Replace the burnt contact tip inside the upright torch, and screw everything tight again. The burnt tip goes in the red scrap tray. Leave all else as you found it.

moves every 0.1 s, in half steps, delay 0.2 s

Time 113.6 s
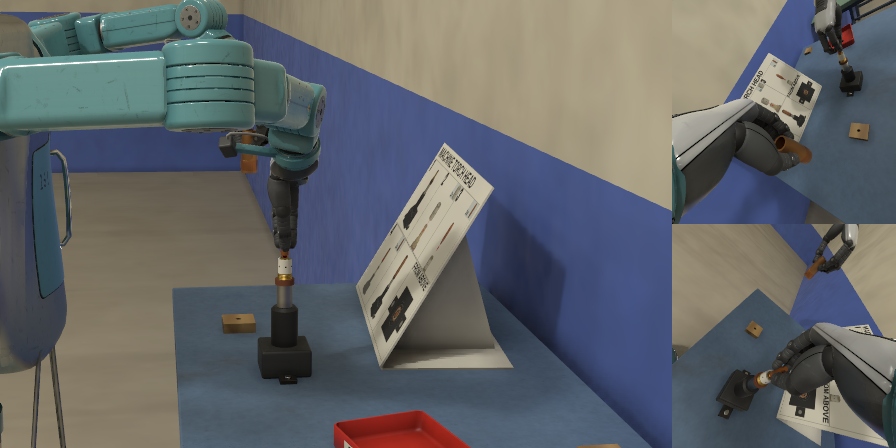C512 R486586624501600499510500600002t515537623i523554625m506554624e471522532 L467564706500600500412500548018t515470624i524437625m506437624e380527745

R498502501500572500500e504522505
R498502501500578500500e509540511
R500504500502590499500
R501504502500602500500
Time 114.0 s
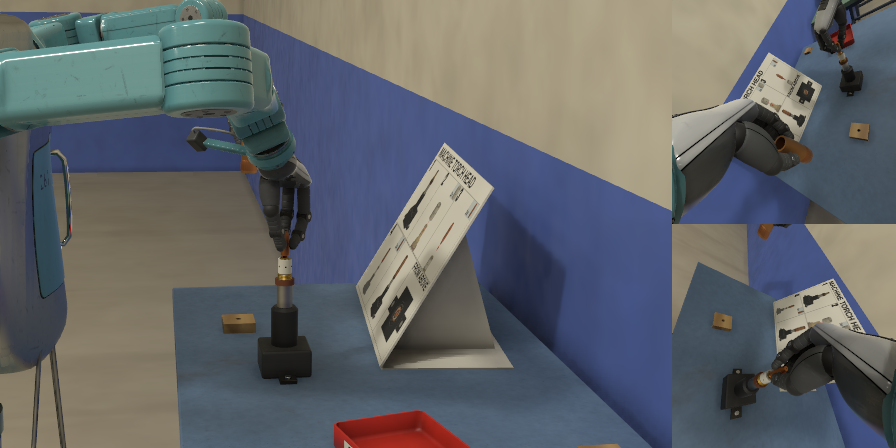C512 R486586624500600499559500581002t515537623i524554625m506553624e472523533 L467564706500600501412500548018t515470624i524437625m507437624e380527745

R501502502500608500500e513504581
R503502501500608500500
R503502501500608500500e501498604
R502504499500608500500
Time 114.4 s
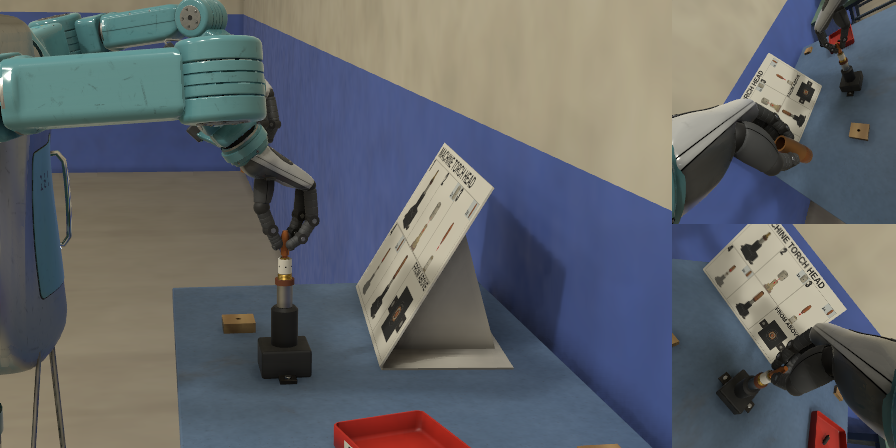C512 R486586624500600501600500509002t515537623i524554625m506553624e474525548 L467564706500600501412500548018t515470624i524437625m507437624e380527745

R500504500498608501500e488494599
R502502499498608501500e482484595
R503500501498608501500e483522579
R502500499498608501500i498494498m500497499e483534568
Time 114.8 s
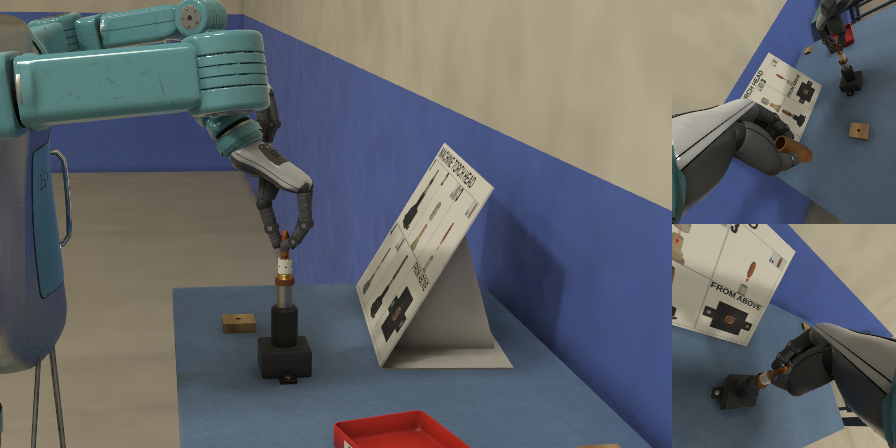C512 R486586624500600501582500443002t515536623i524553625m506552624e472523568 L467564707500600501412500548018t515470624i524437625m507437624e380527745

R502502499498608501500e477506564
R500502500500602500500e477486553
R500500500500576500500e483492537
R500502500499550503500e482476529
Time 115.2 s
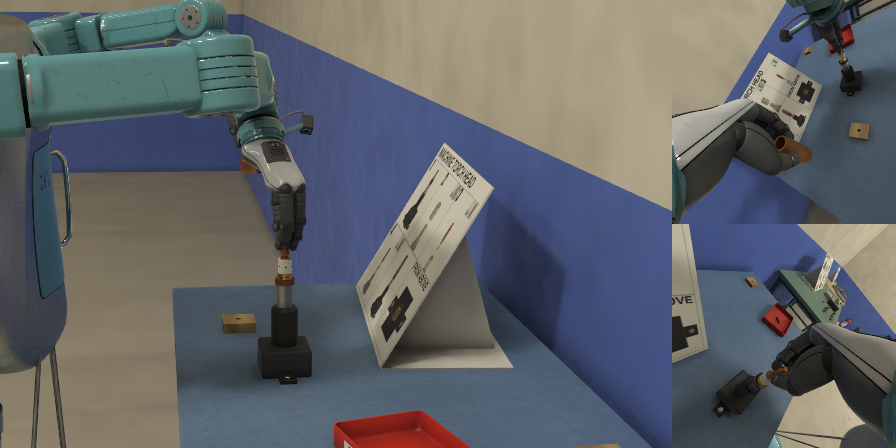C512 R486586625501600500520500402002t515536623i524554625m506553624e468526581 L466564707501600501412500548018t515470624i524437625m507437624e380527745

R500502500499538503500e472444536
R500500500500528500500e474448531
R500500500502514499500
hold
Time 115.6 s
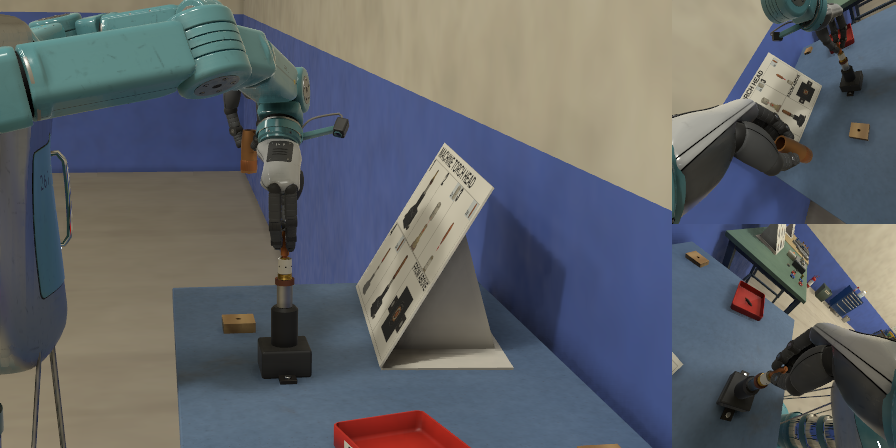C512 R486586625501600499490499401002t515537623i524554625m506553624e463518588 L466564707500600501412500548018t515470624i524437625m507437624e380527745

Lt504476491i497513496
hold
R500500500500500500500
hold
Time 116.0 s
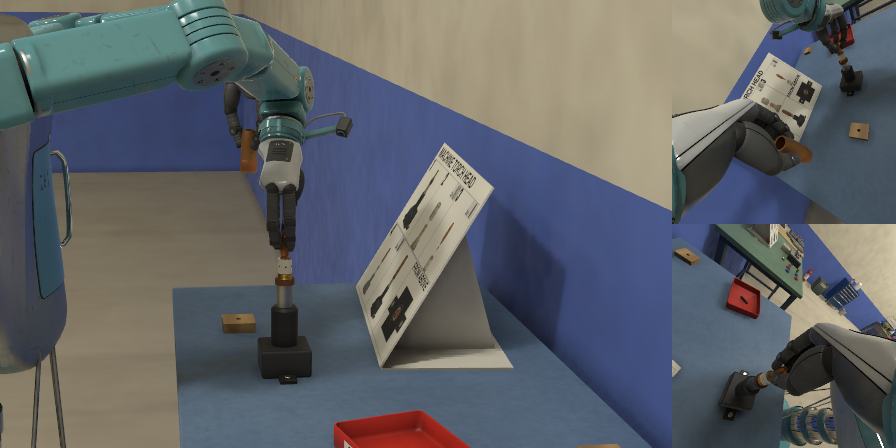C512 R486586625501600500488500401002t515537623i524554625m505553624e463517588 L467564707500600501412500548018t516470624i524436625m507438624e380527745

hold
Ri498492497
Rt502507498i499495498m500498499 Lt501475491
Rt500501500i500499500m500499500
R502500499500496504500t500499500i500501500m500501500
R502500499500490504500t500499500i500502500m500502500e505508496
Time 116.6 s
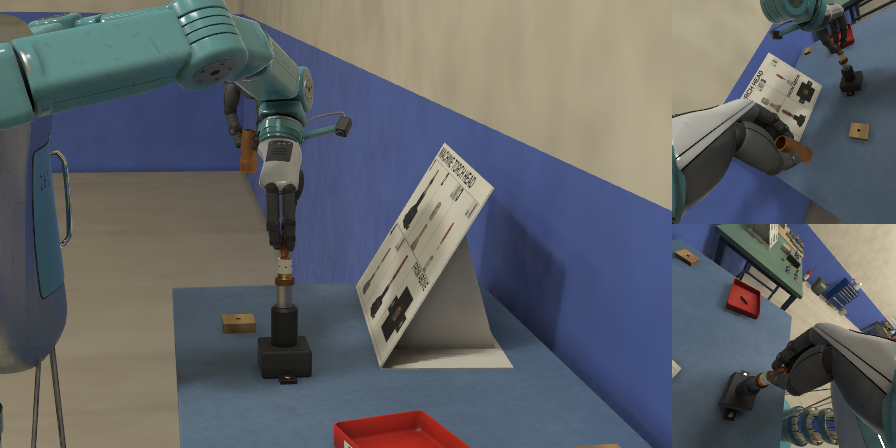C512 R486586625502600500488500401002t515536623i524554625m505553624e463517588 L467564707500600501412500548018t517470624i523436625m507438624e380527745

R500502500501478502500t500498500i500503500m500503500e510508487
R499502498501460502500t500498500i500503500m500504500e515508474
R499500498499438503500t500492500i500511500m500511501e520514465
R497500499499414503500t501491500m501513501e528528449 Lt500476491
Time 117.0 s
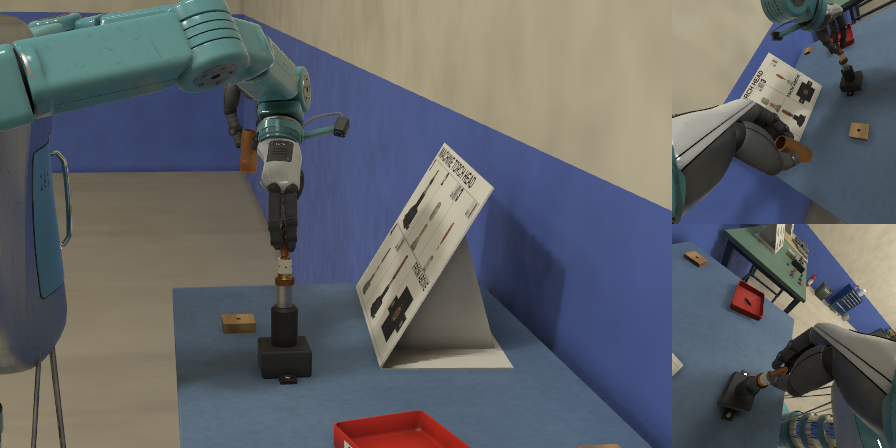C512 R486586624501600500500500400007t515534624i524556625m505555624e464518585 L467564707500600500412500548018t517470624i523436625m507438624e380527745

R498500501501400502500m501509501e532536437
R501500502502396499500t500498500e528522432
R503500501501396497500e518484434
R502500499500396500500
